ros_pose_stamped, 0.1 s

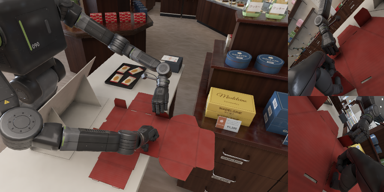R 552 -75 806, 32 19 -93, 2 98 21, 0, tips 15 27 103, 20 33 76, 6 43 74, -10 40 66, -21 39 60. L 552 66 851, 13 -24 -96, 2 97 -24, 0, tips 17 -24 106, 19 -33 76, 6 -44 74, -10 -40 66, -22 -39 59. Base. Camera 668 -559 1470, -22 75 -62, 96 29 1
right_pose: {position: {x: 0.5519, y: -0.0751, z: 0.8062}, orientation: {x: 0.028, y: 0.982, z: 0.100, w: 0.158}}
right_gripper: {position: 0.0000}
right_thumb: {thumb_x: 0.0153, thumb_y: 0.0265, thumb_z: 0.1028}
right_index: {index_x: 0.0200, index_y: 0.0332, index_z: 0.0764}
right_middle: {middle_x: 0.0062, middle_y: 0.0434, middle_z: 0.0744}
right_ring: {ring_x: -0.0102, ring_y: 0.0402, ring_z: 0.0662}
right_little: {little_x: -0.0214, little_y: 0.0387, little_z: 0.0599}
left_pose: {position: {x: 0.5518, y: 0.0657, z: 0.8508}, orientation: {x: 0.003, y: 0.990, z: -0.123, w: 0.067}}
left_gripper: {position: 0.0000}
left_thumb: {thumb_x: 0.0169, thumb_y: -0.0242, thumb_z: 0.1059}
left_index: {index_x: 0.0193, index_y: -0.0332, index_z: 0.0756}
left_middle: {middle_x: 0.0060, middle_y: -0.0437, middle_z: 0.0741}
left_ring: {ring_x: -0.0097, ring_y: -0.0404, ring_z: 0.0658}
left_little: {little_x: -0.0215, little_y: -0.0387, little_z: 0.0593}
base: {forward: 0.0000, left: 0.0000, turn_left: 0.000}

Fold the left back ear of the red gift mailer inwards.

right_pose: {position: {x: 0.5511, y: -0.0744, z: 0.7984}, orientation: {x: 0.027, y: 0.982, z: 0.103, w: 0.158}}
right_thumb: {thumb_x: 0.0166, thumb_y: 0.0240, thumb_z: 0.1062}
right_middle: {middle_x: 0.0062, middle_y: 0.0433, middle_z: 0.0747}
right_ring: {ring_x: -0.0100, ring_y: 0.0403, ring_z: 0.0654}
right_little: {little_x: -0.0211, little_y: 0.0386, little_z: 0.0599}
left_pose: {position: {x: 0.5507, y: 0.0399, z: 0.8158}, orientation: {x: 0.004, y: 0.992, z: -0.109, w: 0.067}}
left_thumb: {thumb_x: 0.0174, thumb_y: -0.0242, thumb_z: 0.1066}
left_index: {index_x: 0.0192, index_y: -0.0336, index_z: 0.0763}
left_middle: {middle_x: 0.0060, middle_y: -0.0437, middle_z: 0.0743}
left_ring: {ring_x: -0.0102, ring_y: -0.0404, ring_z: 0.0660}
left_little: {little_x: -0.0213, little_y: -0.0387, little_z: 0.0597}
